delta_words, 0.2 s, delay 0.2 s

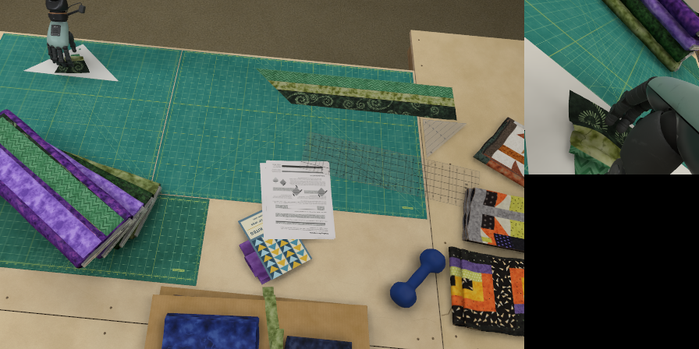R -667 1270 1157, -1 100 -1, -4 -1 -100, 58, tips 15 10 124, 24 83 126, 5 83 125, -14 84 122, -36 84 110. Base. Camera 1296, 4 88 47, 100 -4 0

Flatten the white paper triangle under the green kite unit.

R left 1 down 6 ccw 1 close 1t500500500i500500500m500500500r500500500l500500500 B500500500
